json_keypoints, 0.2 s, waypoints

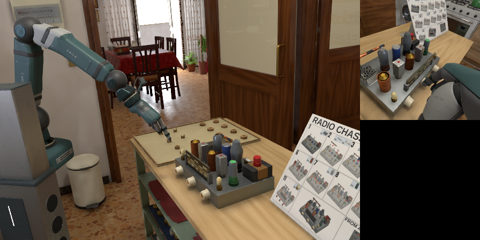R 109 -492 1003, 46 -13 -88, -59 -78 -20, 72, tips 15 -12 123, 15 106 124, 6 43 74. Base. Camera -973 -884 1422, 91 26 -32, 25 -97 -8
{"arm": {"points": [53.3, -476.7, 1108.5, 136.0, -455.8, 1012.4, 81.9, -527.7, 994.1], "thumb": [15.0, -12.4, 123.0], "index": [14.7, 105.7, 123.6], "middle": [6.0, 43.3, 74.1]}, "base": [0.0, 0.0, 0.000]}

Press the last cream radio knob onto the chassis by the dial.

{"done": true}
